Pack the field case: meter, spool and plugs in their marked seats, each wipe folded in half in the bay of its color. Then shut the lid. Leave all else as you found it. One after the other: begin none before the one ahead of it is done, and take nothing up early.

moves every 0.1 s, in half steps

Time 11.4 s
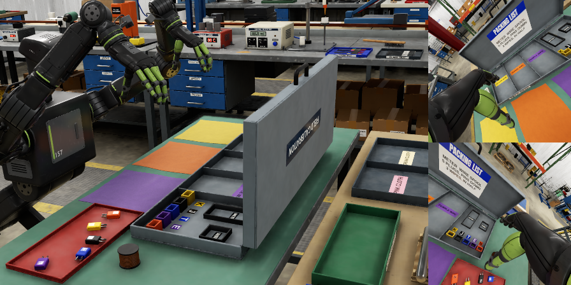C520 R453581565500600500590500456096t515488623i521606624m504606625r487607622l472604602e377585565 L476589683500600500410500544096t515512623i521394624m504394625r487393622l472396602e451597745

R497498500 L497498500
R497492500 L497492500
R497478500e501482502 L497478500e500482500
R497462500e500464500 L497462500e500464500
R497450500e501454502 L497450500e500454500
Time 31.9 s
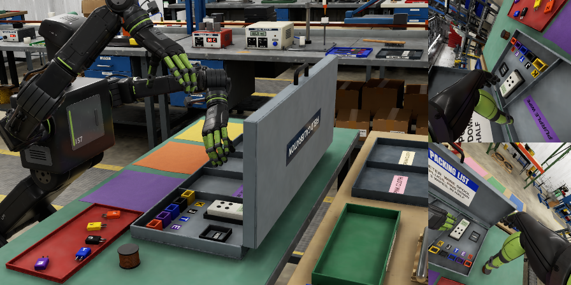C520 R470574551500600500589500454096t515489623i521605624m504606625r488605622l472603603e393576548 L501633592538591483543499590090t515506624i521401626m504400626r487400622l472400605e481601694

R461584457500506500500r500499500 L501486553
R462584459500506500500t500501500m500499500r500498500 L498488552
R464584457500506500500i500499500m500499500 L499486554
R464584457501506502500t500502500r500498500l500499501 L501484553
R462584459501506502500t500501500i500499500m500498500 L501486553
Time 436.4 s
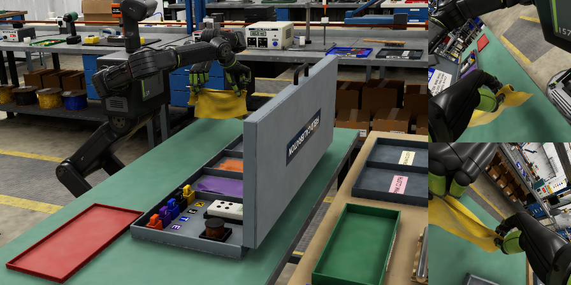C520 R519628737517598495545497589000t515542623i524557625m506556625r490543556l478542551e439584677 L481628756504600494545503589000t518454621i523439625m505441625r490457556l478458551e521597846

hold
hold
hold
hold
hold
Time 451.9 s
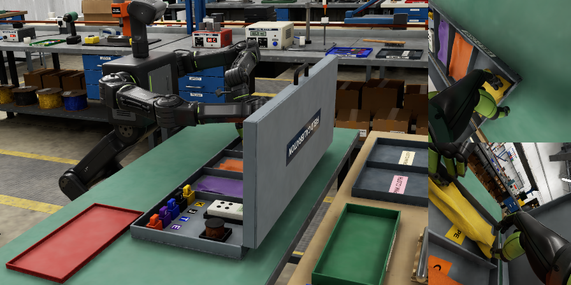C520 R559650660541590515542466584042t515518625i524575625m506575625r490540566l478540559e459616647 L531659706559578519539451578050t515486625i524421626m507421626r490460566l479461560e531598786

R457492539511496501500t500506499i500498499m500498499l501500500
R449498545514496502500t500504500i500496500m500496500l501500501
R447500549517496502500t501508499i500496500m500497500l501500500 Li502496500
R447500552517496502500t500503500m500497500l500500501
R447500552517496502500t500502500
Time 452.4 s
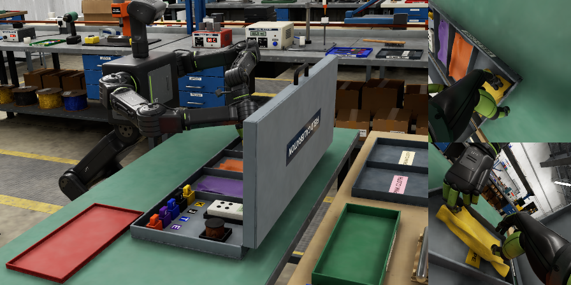C520 R546650672539588528541456580032t515525624i523572625m506572625r490540566l479539559e446620638 L531659706559578519539451578050t515486625i524421626m507421626r490460566l479461560e531598786

R449502548514496502500t500508498i500495499m500495499r500501498l500500498 Li501495500
R454508542510496503500t500501500i500499500m500499500r500501500l500499500
R463510537506498501500t500507498i500496499m500497499r500500499l500500499
R474512526t500498501i500501501m500500501r500500501l500500501
R482510516t500505500i500497500m500497500r500500499l500500499
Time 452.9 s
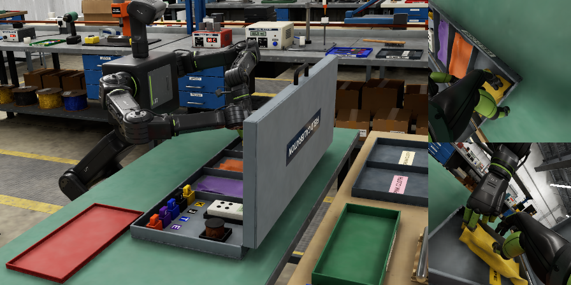C520 R536652682538585535539450577023t515530623i523568625m506568624r490540565l478539559e436623633 L531659706560578520539451578050t515486625i524421625m507421626r490460566l479461560e531598786

Rt500498501i500501501m500500501r500500501l500500501
Rt500495501
Ri500501500
Rm500501500
R498500504t500499500l501500500
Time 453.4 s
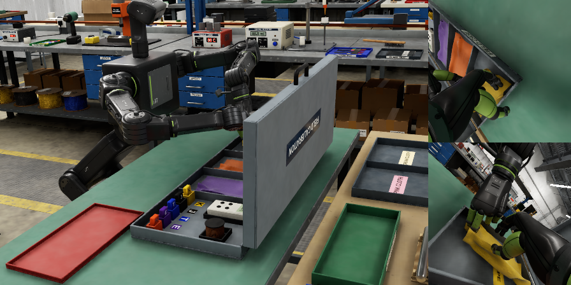C520 R534653683538585535539450577028t515525624i523568625m506568625r490540566l478539560e436623633 L531659706559578520539451578050t515486625i524421625m507421626r490460566l479461560e531598786

R498506504
R497516505497500502500
R497526505494500502500
R496530508492498503500 Li501495500
R498526507
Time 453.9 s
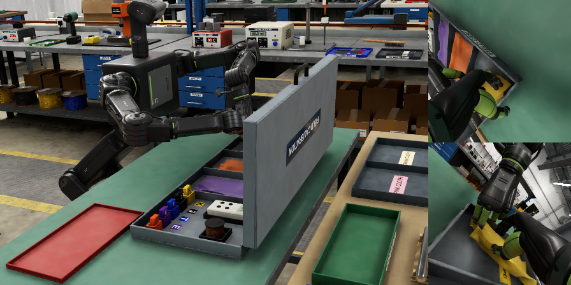C520 R534657684537587533540453579028t515526624i523568625m506569625r490540566l479539560e436624633 L531659706559578520539451578050t515486625i524421625m507421626r490460566l479461560e531598786

R498516504
R498510504
R498506501
R497504500498500501500
R496502498
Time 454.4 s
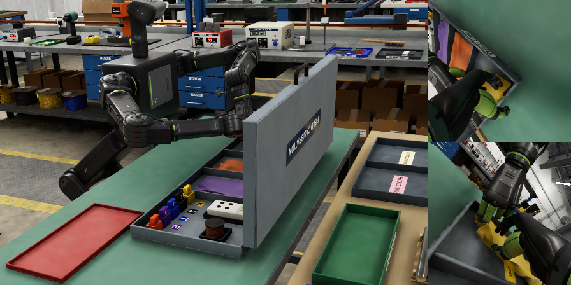C520 R533661684536588532540455580027t515527624i523568625m506569625r490540566l479539560e436625634 L531659706560578520539451578050t515486625i524421625m507421626r490460566l479461560e531598786

R493500498496502501500t501498501
R492500496494502502500
R489498493494500502500
R490498490t500497500
R490500490495500504500
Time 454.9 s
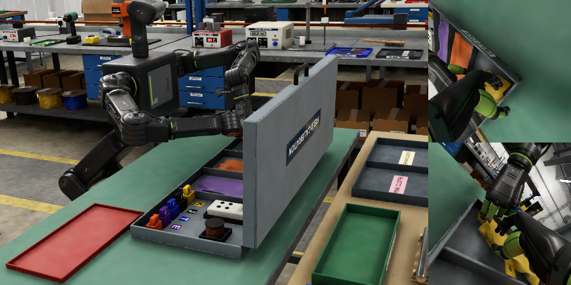C520 R531662682534589529541458581027t515526624i523568625m506569625r490540566l479539560e434624633 L531659706559578520539451578050t515486625i524420625m507421626r490460566l479461560e531598786

R489500493495500504500t500497500
R491498495494500502500
R491498495496500501500t500497501 Li502495501
Rt501497501
R497500500498500501500t501497501
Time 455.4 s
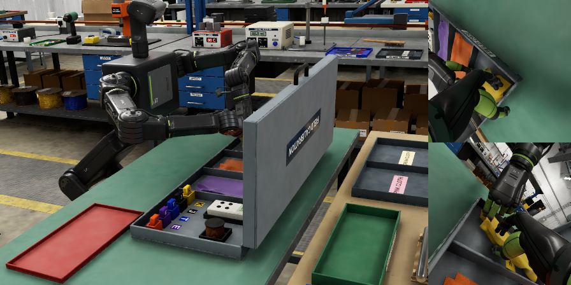C520 R529662680533591525542462583028t515525624i523568625m506569625r490540566l479539560e433622632 L531659706560578520539451578050t515486625i524421626m507421626r490460566l479461560e531598786

hold
hold
R500494503 L500496503
R500486503t500499500 L500490503i501495500
R500478503i500499500m500499500 L499488506494502499500
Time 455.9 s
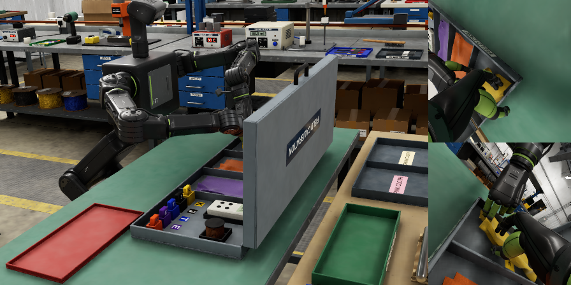C520 R529661680532591525542463583030t515524625i523568625m506569625r490540566l479539560e433621632 L531659706559578520539450577051t515486625i525419626m507421626r490460566l479461560e531597786

R497472502t500503499i500501500m500500501 L497488510487502500500i500499500
R497472505i500499500m500499500 L496492514480504501500i499503500
R497476510501498502500i500501500 L497496515473506501500i499504500e509512554
R497484515504498502500t500505499i500498500m500497499r500500499l500500499 L497502515470504501500
R493490521505498503500t499502500i500497500m500498500r501500500l500499500 L497506515470504501500i499502500
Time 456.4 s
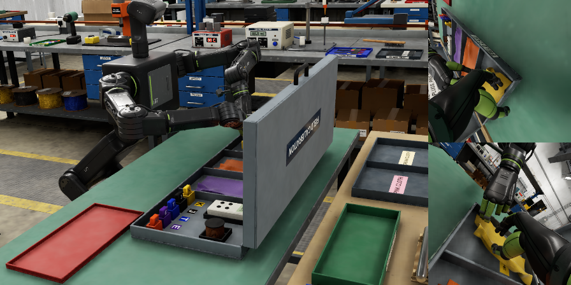C520 R528655681531591526542462583026t516527624i523568625m506567625r490540566l479539559e433619631 L531657708560580502542466584051t515486625i524420626m507421626r490460566l479461560e534600798

R490496523507496505500t500504499m500498499l500500499 L494510515470504501500
R489500524508496507500t500500501m500499500r500500501l500500501 L494512515473504501500
R488502527508496507500t500503500i500499500m500498500r499500500l500501500 L496512511483502501500
R489502524507496505500t500499501m500499501l500500501 L498510504
R491502520505498503500t500503500i500498500m500499500l500500499 L500508500
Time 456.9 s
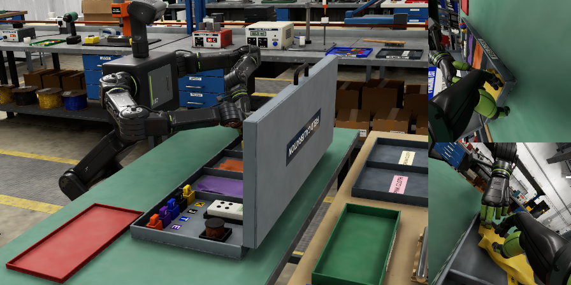C520 R525656688526591533541459582019t515531624i523565625m506564625r490540566l479539560e434620632 L530660710559580486545483588050t515486625i523420626m507421626r490460566l479461560e534607809

R493500513505498503500t500499500i500499500l501500500 L498508501
R495500509
hold
Li501499500
hold
Li502499500
R499506498 L498502501
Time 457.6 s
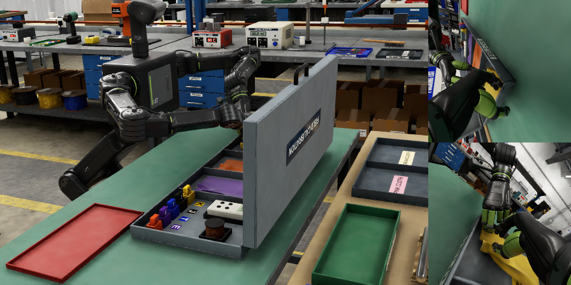C520 R524656690524590535541458581019t515530624i523564625m506564625r490540566l479539559e434621632 L530661710559580485545483588050t515486625i523421626m507421626r490460566l479461560e534608809

R499514496 L498504501
R498518497
R499518498 Li502498500
R500516500
R500512503
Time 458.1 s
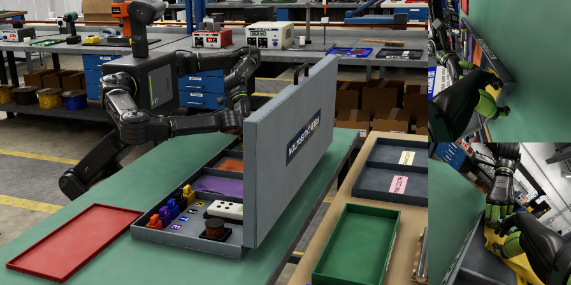C520 R524660689524590535541458581019t515530624i523564625m506564625r490540566l479539559e434623632 L530661710559579485545483588050t515486625i523422625m507421626r490460566l479461560e534608809

R500508503
R498504501 Li502497500
R497500500
R495500497498500501500
R493500495t500498501 Li502497500
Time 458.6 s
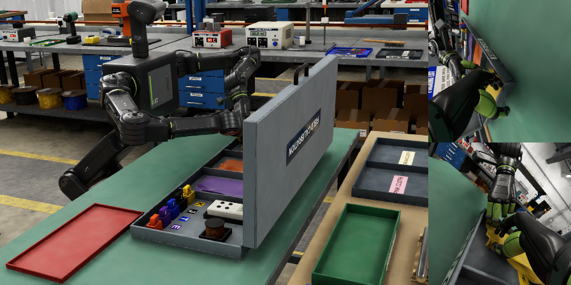C520 R524662688524591535541458581018t515531624i523564625m506564625r490540566l479539559e434623632 L530661710559579485544483588050t515486625i524421625m507421626r490460566l479461560e534608809

R491500492497500500500
R488500492496500501500t500497501
R488500492t500496501
R490500490497500502500 Li502497501
R490500490497500502500t500495501
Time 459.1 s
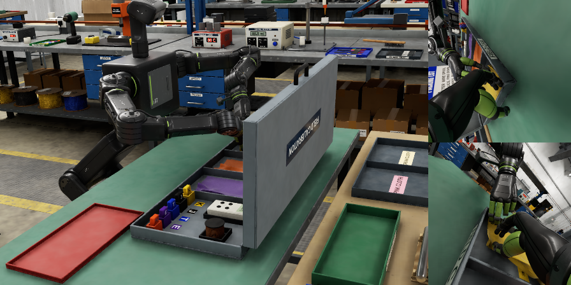C520 R522662686523592533541460582017t515532624i523564625m506564625r490540566l479539559e431622631 L530661710559579485544483588050t515486625i524421625m507421626r490460566l479461560e534608809

R488500489497500502500t500494501
R488500489497500502500 Li502496501
R490500490497500502500t500494501
R491500492t500494501
R495500497497500500500t500494501 Li502496500
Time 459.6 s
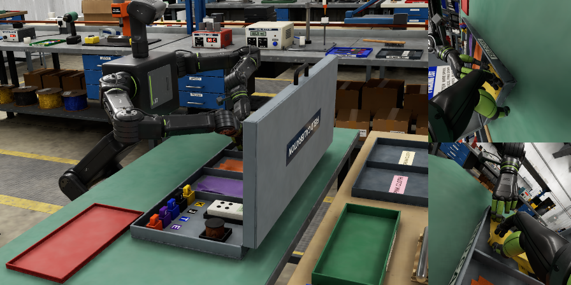C520 R519662683521593530542464583019t515530624i523564625m506564625r490540566l479539559e429621631 L530661710559580485545484588050t515486625i524421626m507421626r490460566l479461560e534608809

hold
Li502495500
hold
R499498498t500494501i500501500m500501500 Li501495500
R500492500
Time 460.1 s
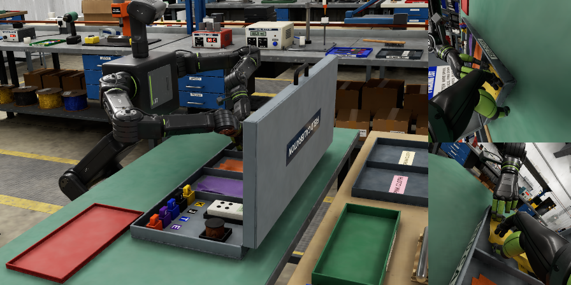C520 R519662682521593529542464584022t515528625i523564625m506564625r490540566l479539559e429621630 L530661710559580485545484588050t515486625i524421625m507421626r490460566l479461560e534608809

R502484499t500494501i500501500m500502500
R503474500t500498500 L500504503
R504466499t500502499i500502500
R510466500t500503499
R520470499499502496500t500498499i500506500m500505500
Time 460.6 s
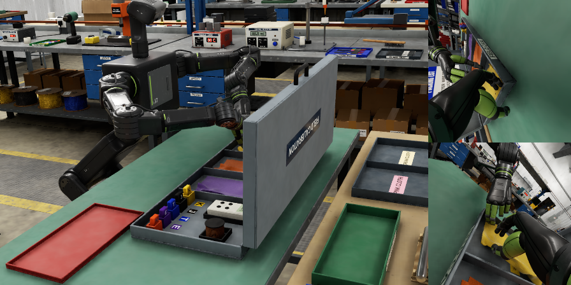C520 R521655682521593529542464583026t515526624i523567625m506566625r490540566l479539559e430618630 L530661710559580485545483588050t515486625i524421625m507421626r490460566l479461560e534608809

R540476496497504490500t500497500
R558482492496504485500t500495500i500506500m500506500e536492513
R572486491495506484500t500494500i500506500m500506500
R579488491492508481500t500494500i500505500m500506500
R582492491494508479500t500492500i500507500m500507500
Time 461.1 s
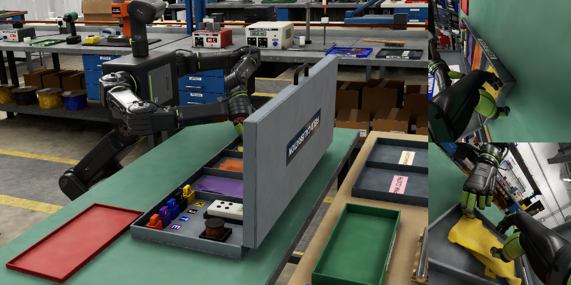C520 R539652679536590523541462583043t515518624i523576625m506576625r490540566l479539559e440617634 L530661710559580485545483588050t515486625i524421625m507421626r490460566l479461560e534608809

R581490492494508479500t500495500
R581490492494508479500t500492500i500508500m500508500
R582490491493508478500t500495500i500504500m500505500
R582492491493508478500t501491500i500508500m500509500
R579492491494506479500t501495500i500504500m500504500 Li502496501
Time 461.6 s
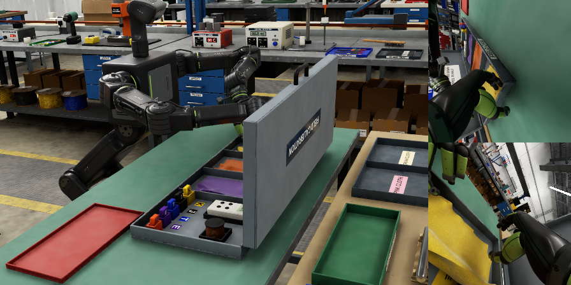C520 R560650677552584517539459582061t515509624i523584625m506585625r490540566l479539559e454620643 L530661710559580485545483588050t515486625i524421625m507421626r490460566l479461560e534608809

R569496491495506484500t500493500i500508500m500507500
R558504492494506487500t500495500i500505500
R543514494
R532522495499502496500
R520520497
